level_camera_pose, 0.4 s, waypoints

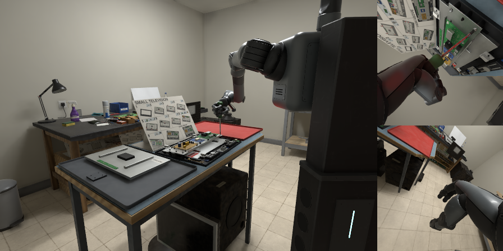R 983 187 1141, 0 100 0, -53 0 85, 63, tips 16 7 123, 27 86 125, 6 86 125, -16 86 121. L 190 196 1165, 7 21 -97, 95 -32 0, 0, tips 23 -35 95, 24 -40 68, 6 -39 66, -13 -37 59. Base. Camera 370, 0 22 98, 100 1 0
R746547535500600500447500585063t500500500i500500500m500500500r500500500 L547549541507521403595468500000t500500500i500500500m500500500r500500500 B500500500

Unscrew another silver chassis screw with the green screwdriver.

R746547535500600500447500585062t500501500i500499500m500501500 L543547542483521404592468477000t500499499i500500498m500498496r500499498
